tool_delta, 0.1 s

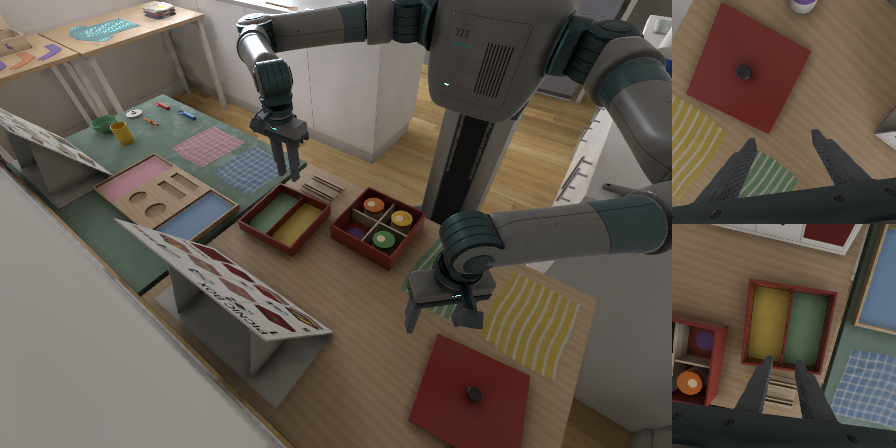R -144 561 689, 0 100 0, -84 0 54, 35. L 178 614 280, 0 100 1, -99 0 -12, 85. Base. Camera 722, -2 75 67, 100 3 0

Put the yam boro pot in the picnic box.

R500500500500500500500 L557496502500501500500 B500500500
